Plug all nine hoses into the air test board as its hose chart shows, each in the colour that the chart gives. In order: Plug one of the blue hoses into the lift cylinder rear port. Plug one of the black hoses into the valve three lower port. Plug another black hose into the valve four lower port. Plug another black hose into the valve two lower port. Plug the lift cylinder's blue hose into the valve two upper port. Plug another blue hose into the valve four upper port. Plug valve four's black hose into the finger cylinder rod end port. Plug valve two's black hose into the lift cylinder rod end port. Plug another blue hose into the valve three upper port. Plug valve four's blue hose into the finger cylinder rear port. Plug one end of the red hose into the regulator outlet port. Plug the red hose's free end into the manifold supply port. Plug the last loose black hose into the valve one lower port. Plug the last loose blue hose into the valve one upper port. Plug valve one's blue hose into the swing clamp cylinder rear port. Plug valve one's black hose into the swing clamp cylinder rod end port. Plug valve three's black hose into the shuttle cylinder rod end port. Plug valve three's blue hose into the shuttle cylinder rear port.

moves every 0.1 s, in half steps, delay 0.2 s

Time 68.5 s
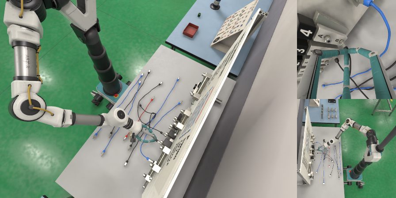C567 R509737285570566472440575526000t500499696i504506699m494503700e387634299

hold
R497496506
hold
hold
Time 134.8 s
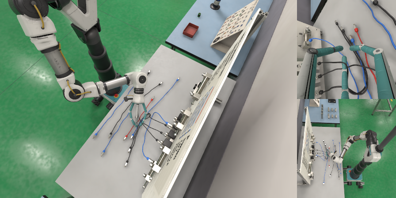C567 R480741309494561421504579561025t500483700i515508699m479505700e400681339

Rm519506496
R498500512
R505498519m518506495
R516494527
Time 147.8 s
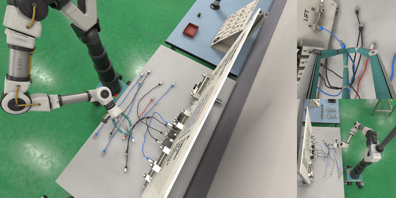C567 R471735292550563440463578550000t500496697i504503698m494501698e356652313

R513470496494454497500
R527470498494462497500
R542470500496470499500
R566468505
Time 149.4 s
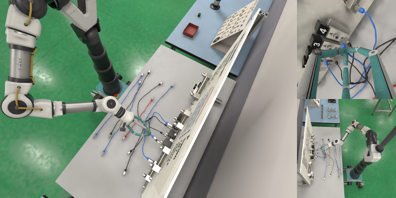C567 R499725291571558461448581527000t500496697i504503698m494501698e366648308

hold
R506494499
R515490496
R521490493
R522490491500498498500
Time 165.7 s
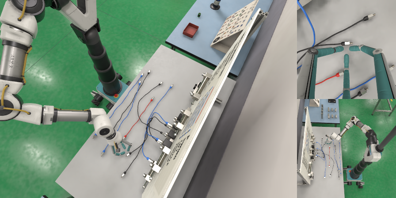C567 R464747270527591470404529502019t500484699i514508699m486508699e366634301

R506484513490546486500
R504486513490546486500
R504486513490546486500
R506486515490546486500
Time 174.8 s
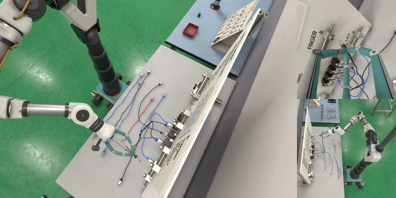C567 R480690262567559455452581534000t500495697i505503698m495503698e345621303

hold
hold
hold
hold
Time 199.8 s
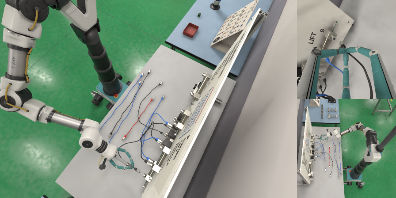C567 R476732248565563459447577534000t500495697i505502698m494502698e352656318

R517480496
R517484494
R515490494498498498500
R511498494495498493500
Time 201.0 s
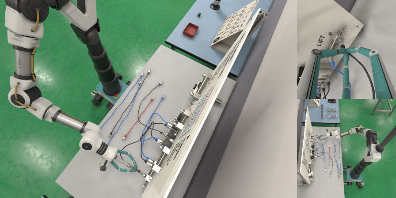C567 R481730244576549457457587524000t500495697i505503698m494502697e355665325

hold
hold
R506498499
R511500495
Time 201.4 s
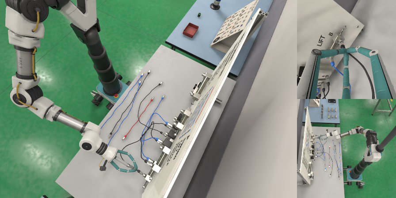C567 R481730244576548456458588524000t500495697i505503698m494502697e355667326

R517500492
R522498489
R524494487
R526492488m521488490
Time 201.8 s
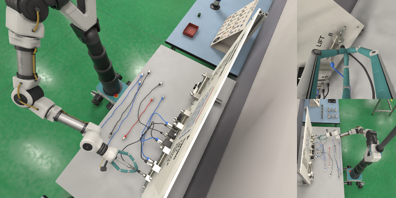C567 R482731243576548456458588523000t500496696i505504698m494503698e356668326

R526490488
R526486488t500510497
hold
R521488493
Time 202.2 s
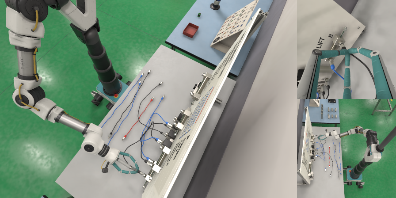C567 R484731242576548456458588524000t500501694i505508698m495507698e359667325

Ri479482489
hold
hold
R523488495
R527486498
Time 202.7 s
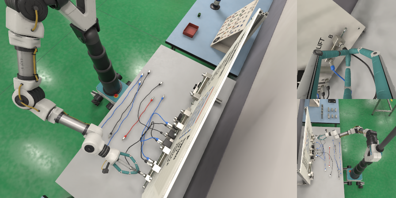C567 R484731242576549456458587524003t500502694i505510699m495509698e359666324

R529486498
R527486498
R523486497
hold
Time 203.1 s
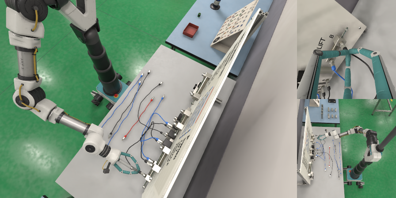C567 R485731242576549456458587524004t500503694i505510699m495509699e360666323

hold
hold
R512488500
R506488503
R499490506
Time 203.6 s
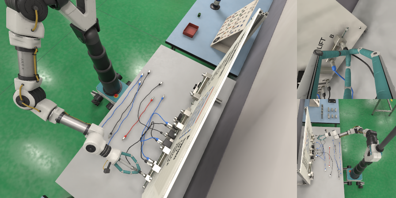C567 R486731242575549456458587524005t500503693i505511699m494510699e361666323

R495490507
R491490509
R486492510m522483489
R484492510t500508497
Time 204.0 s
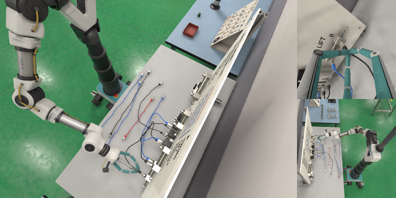C567 R484731243576549456458587524001t500502695i504509699m494508699e359667324

R484492510
R487494508
Ri479485489
hold
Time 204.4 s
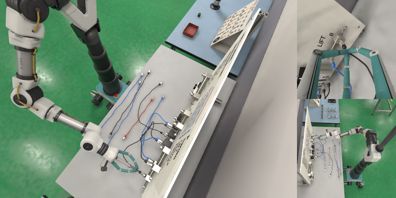C567 R482730244576548456458588524000t500500695i505505699m494504699e356667326

Rt500511496
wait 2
Rt500509497i481487490m520488490
R497498506t500499500i492493495m509495495
R497498504t500489503i504501499m497502499
Rt500487504i508503501m493505501
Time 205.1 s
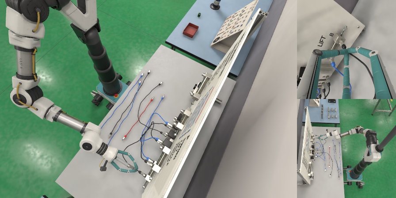C567 R482730244576547456459588523000t500499696i505504699m494503699e355667326

Ri509505501m492506501
Ri506503501m495503501
R502498502i502501500
hold
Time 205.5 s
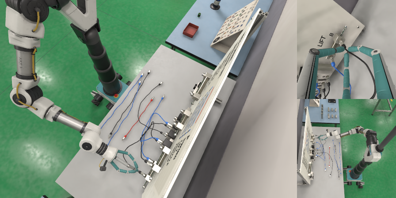C567 R481730244576548456459588523015t500486700i512507699m488507699e355667326

hold
R499496504
R497492506
R493486509
R480476513500502500500
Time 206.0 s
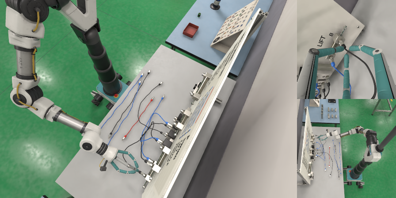C567 R482730244576548456459588524018t500485700i514508699m487508699e355667326

R465464521500506502500
R443456528502512502500e437494527
R422450535504522503500e424504550
R411454544504532503500e427520572
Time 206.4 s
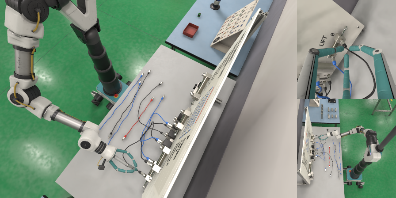C567 R479727245576548455459588524018t500485700i514508699m487508699e352666327

R408464547504542503500
R416480551504546503500
R428496552506550503500
R439510556506550503500
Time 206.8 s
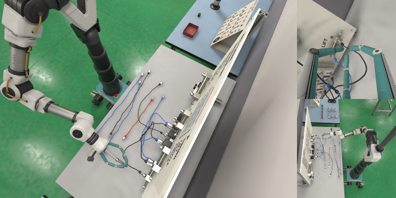C567 R465721251567550446461586532018t500485700i514508699m487508699e340668337

R449518557506550503500
R453522558506550503500e544570615
R455524558506550503500
R457524560505550505500
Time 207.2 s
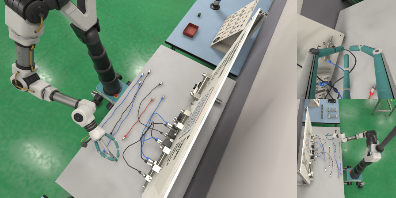C567 R453722259550554432471584545018t500485700i514508699m487508699e340678354

R457524562505550505500
R460526569505546505500
R465528578504540503500
R469530587504536503500
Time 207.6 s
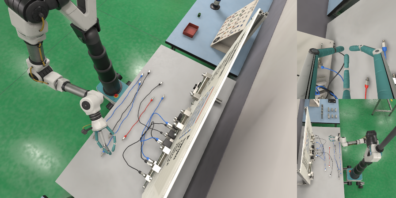C567 R444726268528557423483582555018t500485700i514508699m487508699e348688372

R473532591504534503500
R474530593504532503500
R477530592504530503500
R480526580502524502500e526504572
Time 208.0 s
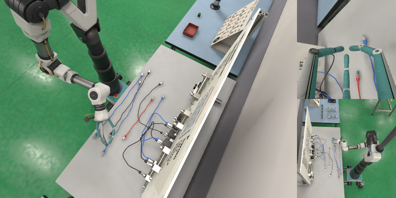C567 R438732281510560420494580559018t500485700i514508699m487508699e355692387

R485520562502518502500
R490512541502512502500
hold
R499500510500504500500
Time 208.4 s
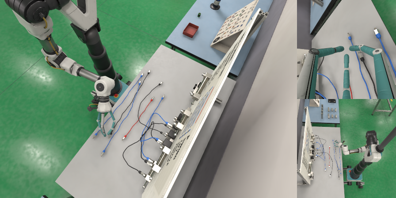C567 R434737294498561421502579561018t500485700i514508699m487508699e360693399

hold
hold
R500498502
hold
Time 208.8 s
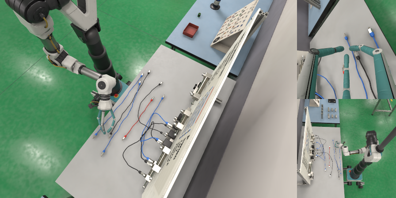C567 R433737297495561421504579561018t500485700i514508699m487508699e361693402

hold
hold
R500500500
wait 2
R500498502
hold
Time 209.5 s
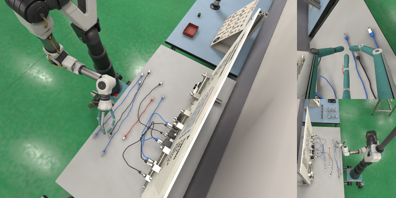C567 R433738296495561421504579561018t500485700i514508699m487508699e361693402

hold
R500508488
R498518471
R498534447
R498546429500498500500
R498554419
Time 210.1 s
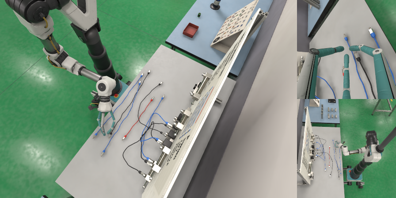C567 R432740294495561421504579561018t500485700i514508699m487508699e361693400

R496554417
R498552431
R498544447502498500500
R499534467
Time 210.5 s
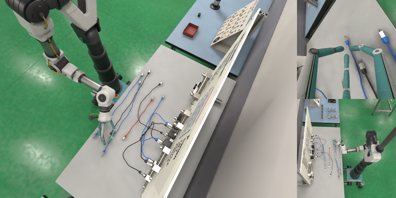C567 R432749280495561421503579561018t500485700i514508699m487508699e363694391

R499524482
R499514494
Rt500504499i498499500m502499500
R500504502t500506499i496498500m503498500
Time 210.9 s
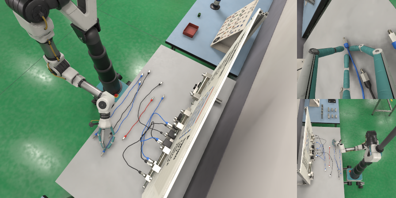C567 R432755274496562422503579562018t500485700i514508699m487508699e364694385

R500504502t500505500m503499501
R500504502i496499500m504499500
R500504502t500502499i496499499m503499499
Rt500508496i489495496m510496496
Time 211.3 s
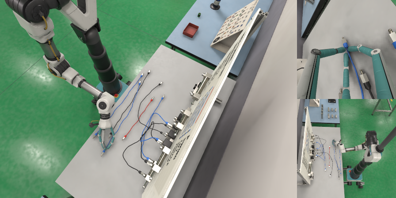C567 R432756274496562421503579562008t500491699i510505699m490504699e365694385

Rt500499500i499501501m501501501
Rt500498501i500502501m500502501
Rt500504499i493498498m506498498
Rt500513495i484493493m515493493
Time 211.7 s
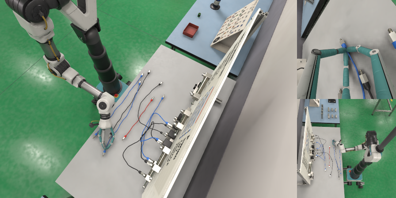C567 R432756274496562421503579562003t500493698i508502699m493502698e365694385

Rt500518492i477489489m522489489
Rt500517493
hold
hold
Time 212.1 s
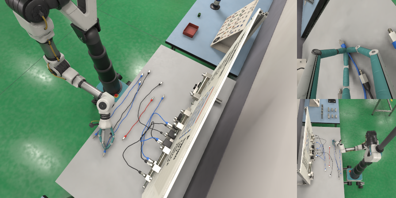C567 R432756274496562422503579562000t500494698i505502698m494502697e365695385

R501492504
R503484505500498500500
R509464507498492500500
R519444511498484500500
R531424521498472500500
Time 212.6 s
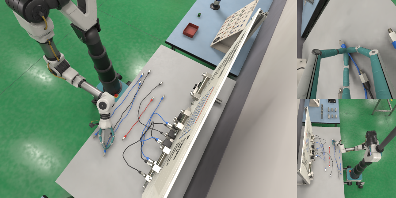C567 R432756274496562422503578562000t500495698i505502698m494502697e365694385

R544414529500462498500
R555416540500456500500
R564420550498454500500
R569428554498454500500e453482477
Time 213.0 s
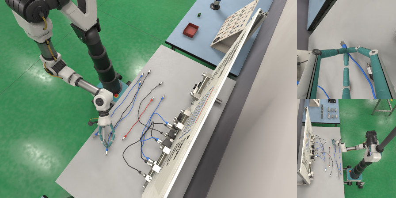C567 R437745277506562421495579561000t500495698i505502698m494502697e358693384

R571432557498454498500e458480472
R573434557500452498500e459480460
R573434557500452498500
R573438555500452500500
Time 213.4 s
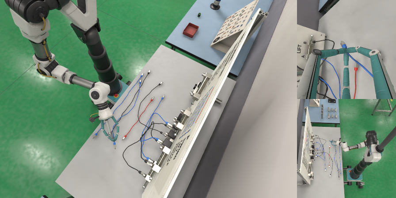C567 R449733285527561425479579557000t500495698i505502698m494502697e350690381

R575442553498454500500
R578452548498456500500
R581462544500460498500
R583474538500462498500e515488436
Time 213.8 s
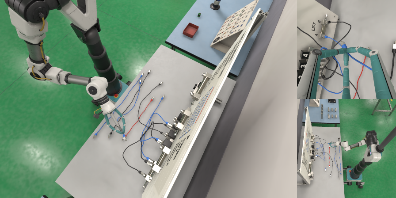C567 R463723294545561435465579550000t500495698i505503698m494502697e346687372

R588482535500464500500e525490439
R588486533500464500500e533490438
R588488531500464500500e536490434
R585490528500466500500
